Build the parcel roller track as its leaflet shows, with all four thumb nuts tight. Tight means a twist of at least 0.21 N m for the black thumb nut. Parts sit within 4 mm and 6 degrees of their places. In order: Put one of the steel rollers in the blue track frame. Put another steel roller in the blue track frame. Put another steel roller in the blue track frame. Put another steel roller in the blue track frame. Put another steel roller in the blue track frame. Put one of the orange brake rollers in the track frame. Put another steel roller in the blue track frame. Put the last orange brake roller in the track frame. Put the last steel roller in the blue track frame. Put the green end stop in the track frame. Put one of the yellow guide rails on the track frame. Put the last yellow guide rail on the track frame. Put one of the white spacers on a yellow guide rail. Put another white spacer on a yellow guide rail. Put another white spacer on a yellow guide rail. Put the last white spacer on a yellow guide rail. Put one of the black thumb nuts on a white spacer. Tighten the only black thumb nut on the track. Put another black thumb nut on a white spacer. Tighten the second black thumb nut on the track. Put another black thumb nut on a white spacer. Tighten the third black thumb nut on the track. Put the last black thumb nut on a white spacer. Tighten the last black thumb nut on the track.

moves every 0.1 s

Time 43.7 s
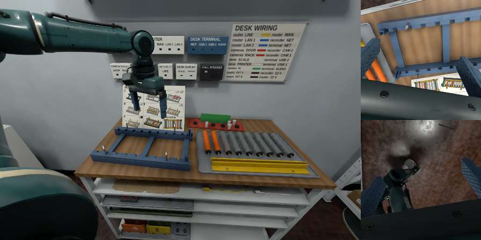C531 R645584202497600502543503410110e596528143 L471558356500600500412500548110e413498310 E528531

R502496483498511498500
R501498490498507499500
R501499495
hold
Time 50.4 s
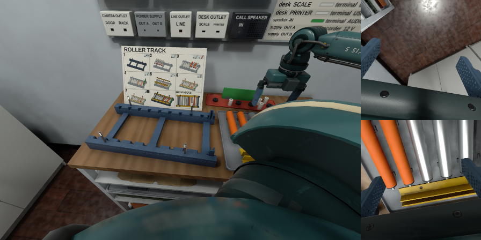C544 R584578353500600500600500491110e614521284 L369553252500600500423500437110e391493181 E460544

E451509
hold
hold
hold
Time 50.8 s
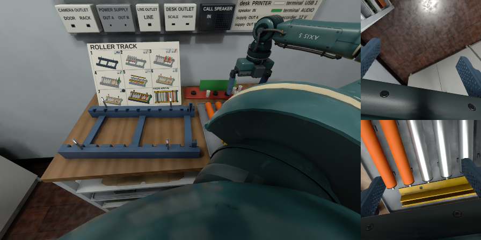C546 R562577366500600500600500508110e603520303 L367552231500600500435500424110e401493164 E451545

hold
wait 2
R500507501500500500460
R499514501500500500460
R499521501500500500460
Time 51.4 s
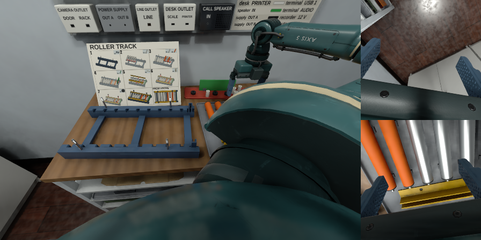C546 R562579366500600500600500508102e603520304 L367552230500600500435500424110e401493164 E450545

R499525502500500500460
R499522501500500500460
R499515501501500500464
R499507500
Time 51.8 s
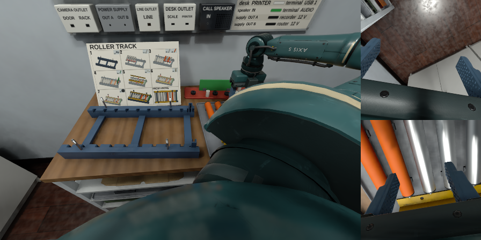C546 R562589367500600500600500508062e602521305 L367552230500600500435500424110e401493164 E450545

hold
hold
hold
R501508500
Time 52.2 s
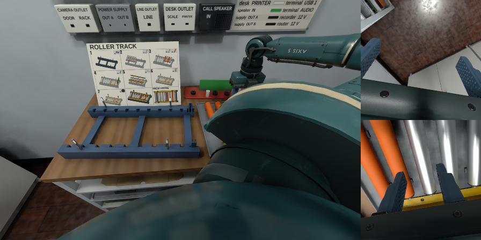C546 R562590367500600500600500508044e602521305 L367552230500600500435500424110e401493164 E450545

R502517500
R501524501499500501500e500506504
R501529501e499508507
R500529501
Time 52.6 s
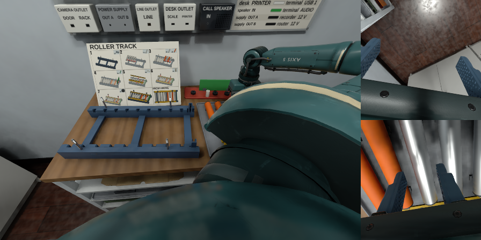C546 R562600367499600499600501508044e602523307 L367552230500600500435500424110e401493164 E450545

R500526500
R500521499
R500517499
R500510500
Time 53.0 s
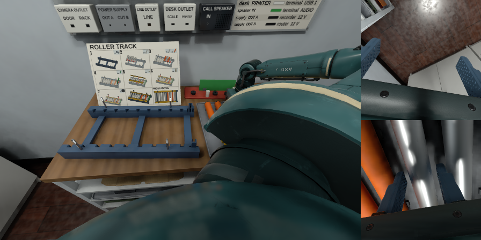C546 R562609367499600499600501508044e601524310 L367552230500600500435500424110e401493164 E450545

hold
hold
R500499500500500500475
hold
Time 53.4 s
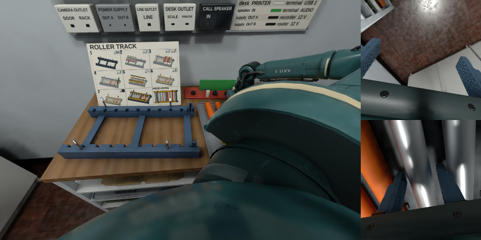C546 R562610367499600499600501508041e601524311 L367552230500600500435500424110e401493164 E450545

R500500500
hold
hold
hold
R500492500
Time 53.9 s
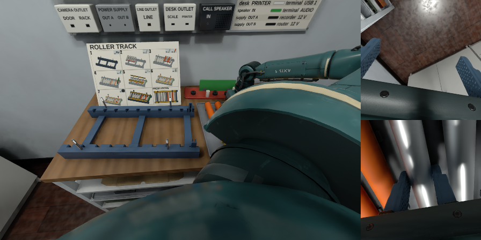C546 R562610367499600499600501508031e601524311 L367552230500600500435500424110e401493164 E450545

R500481500
R499466500e504498490
R497454499
R487449497
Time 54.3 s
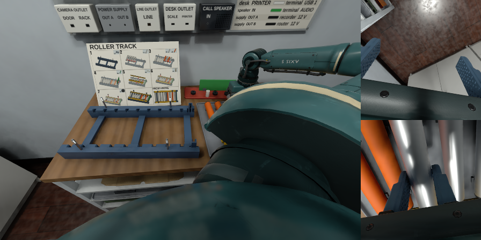C546 R562600367500600500600500508031e602523306 L367552230500600500435500424110e401493164 E450545

R474451496
R458467494500501500500
R446483492e488508528
R439493491e483515537
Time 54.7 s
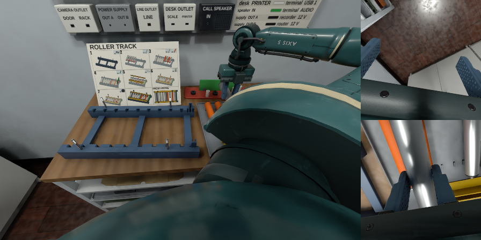C546 R545582364500600500600500507031e599523313 L367552230500600500435500424110e401493164 E450545

R438498491500501500500e477519542
R439500491
R438500491
R439499491500501500500
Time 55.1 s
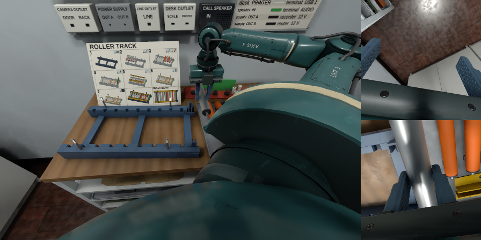C546 R517581360500600500600500506031e587532332 L367552230500600500435500424110e401493164 E450545

R439499491
R440499491
R439500490500501501500e441523530
R438500490e437518524
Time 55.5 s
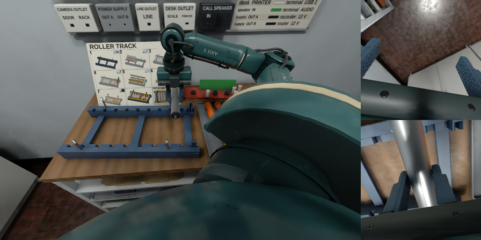C546 R491581356500600499600500504031e563545348 L367552230500600500435500424110e401493164 E450545

R438499491e438512518
R439500490e440503512
R438500491500501500500e442492508
R439501491e445485504
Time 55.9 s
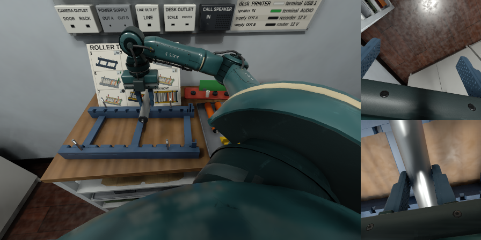C546 R464582352501600499600499503031e535547354 L367553231500600500435500424110e401493164 E450545

R438500491e442491498
R438499491501501501500e440496492
R438499490e443495487
R439499490
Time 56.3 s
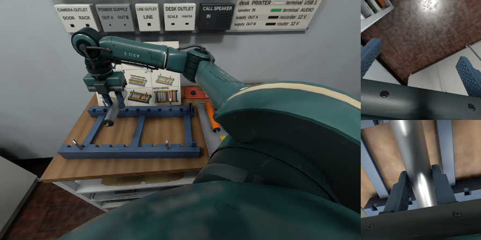C546 R436581348501600500600499502031e509543351 L367552230500600500435500424110e401493164 E450545

R439499491500500501500
R440500492500501501500
R442502493
R452511494497500501500
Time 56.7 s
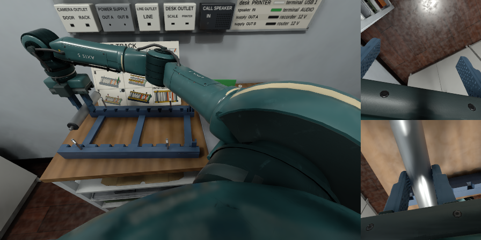C546 R410582344501600499600499501031e483540337 L367552230500600500435500424110e401493164 E450545

R465520495494500501500
R481523498494500501500
R494520500495500501500 L500500500
R500511502496500501500
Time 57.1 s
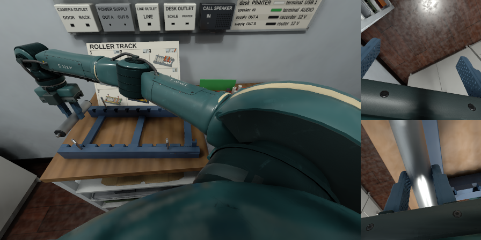C546 R401590342501600491600499501031e472541326 L367552230500600500435500424110e401493164 E450545

hold
R500500500
hold
hold
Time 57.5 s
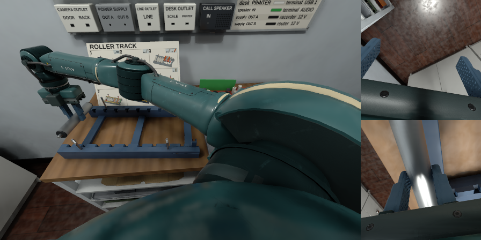C546 R400591342500599489600500501031e472542326 L367552230500600500435500424110e401493164 E450545

hold
R500506500
R500512500
R500516500
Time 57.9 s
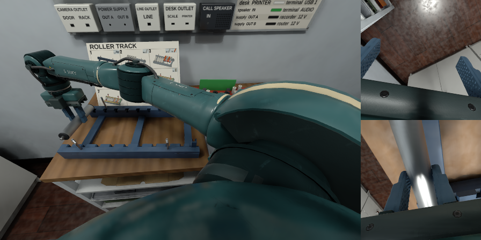C546 R400594342500599489600500501031e472543326 L367552230500600500435500424110e401493164 E450545

R499515500
R499513502
R500510504501500500500
R500508503503500500500
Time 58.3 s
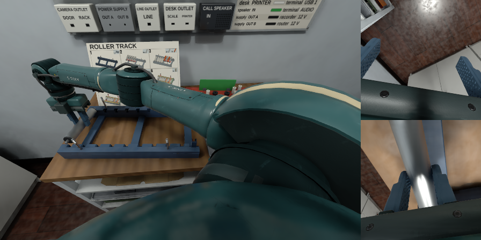C546 R400600343500599490600500501031e471546324 L367552230500600500435500424110e401493164 E450545

R500508502505500500500
R501509501506500500500
R501509500506500500500
R500506500504500501500
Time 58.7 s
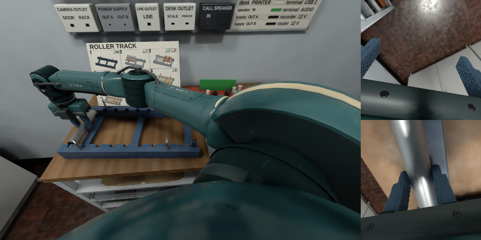C546 R400605343500600499600500501031e473548326 L367552230500600500435500424110e401493164 E450545

hold
hold
hold
R500500500501500500514
R500500500501500500512
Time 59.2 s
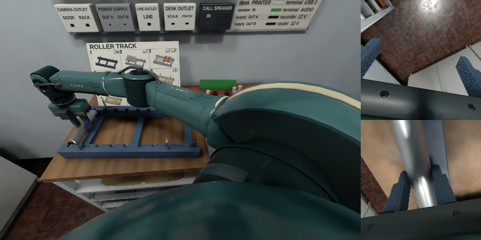C546 R400605343500600499600500501034e474548327 L367552230500600500435500424110e401493164 E450545

hold
R500500500
R500495500
R500486500
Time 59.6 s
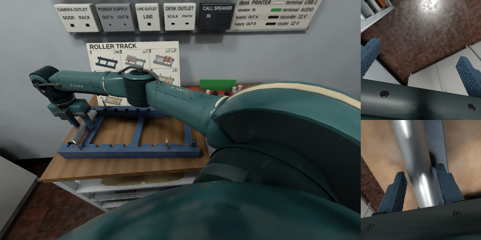C546 R400604343500600500600500501043e474548327 L367552230500600500435500424110e401493164 E450545

R506475501
R516465502
R530468504
R545482506
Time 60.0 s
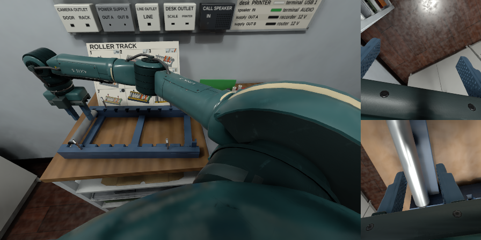C546 R407591344499600501600501501043e482544336 L367552230500600500435500424110e401493164 E450545

R556494508499499499500
R561499509
R564501509
R565501508500499499500
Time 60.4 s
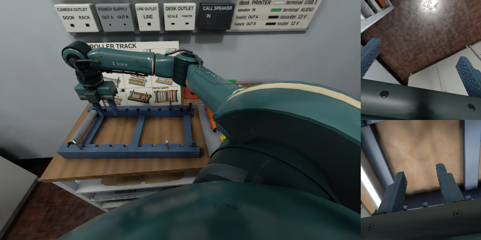C546 R433589348499600500600501502043e507546350 L367552230500600500435500424110e401493164 E450545

R565501508
R566500509499499500500
R565500510
R565500510499499499500
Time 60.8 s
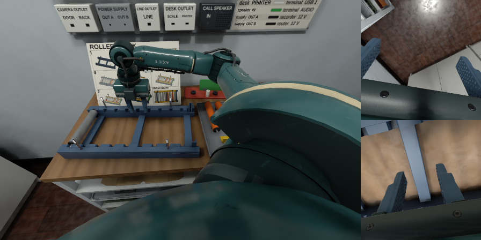C546 R461589352499600501600501503043e536546354 L367552230500600500435500424110e401493164 E450545

R564501509
R565502508500499499500
R564502508
R565502509499499499500
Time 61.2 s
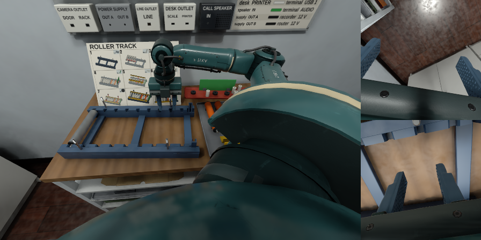C546 R489590356500600501600500504043e564543348 L367552230500600500435500424110e401493164 E450545

R565501510
R563500510
R563499510500499500500
R563500509
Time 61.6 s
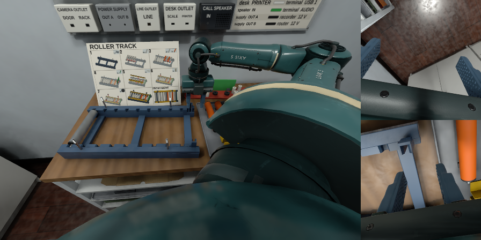C546 R514590359500600500600500505043e587534331 L367552230500600500435500424110e401493164 E450545

R564500509500499499500e534484457
R563500509e528490459
R563500510
R563500510500499500500
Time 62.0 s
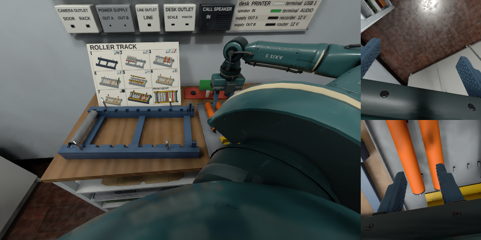C546 R546590364500600500600500506043e600529313 L367553230500600501435500424110e401493164 E450545

R561500508
R555499507
R546500506e506499482
R532500505500499499500e504502489
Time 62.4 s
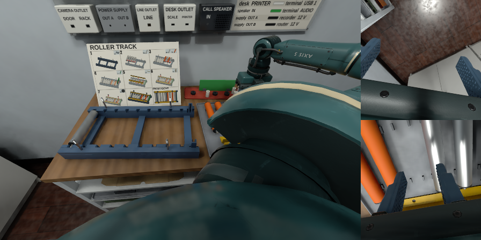C546 R570590367499600500600501507043e605526301 L367553230500600500435500424110e401493164 E450545

R519499503
R508499502
hold
hold
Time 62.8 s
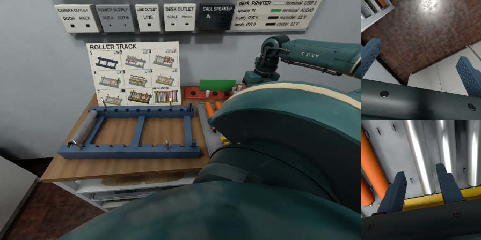C546 R575590368500600500600500508043e605527300 L367552230500600500435500424110e401493164 E450545

R500508499
R500517498
R500525499
R500529499
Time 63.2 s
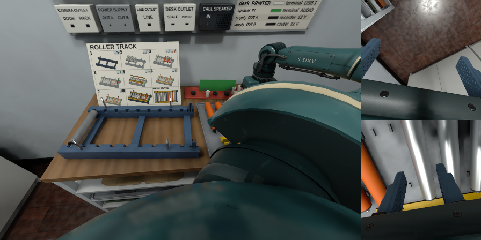C546 R575595368500600500600500508043e605527301 L367552230500600500435500424110e401493164 E450545

R501529499
R500526500e500506503
R500521500
R500516500
